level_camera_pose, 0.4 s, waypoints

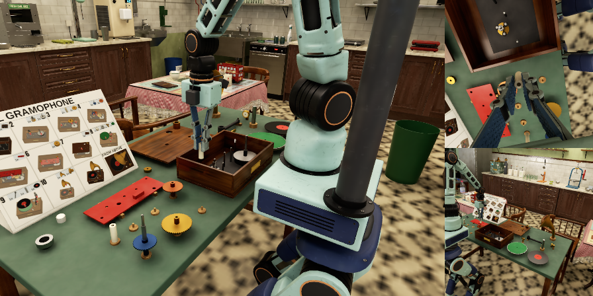R -51 360 800, 0 100 0, 85 0 -52, 14. Base. Camera 530, 1 42 91, 100 -3 0
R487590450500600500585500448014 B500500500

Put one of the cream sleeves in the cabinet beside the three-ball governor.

R498595461500600500585500448000
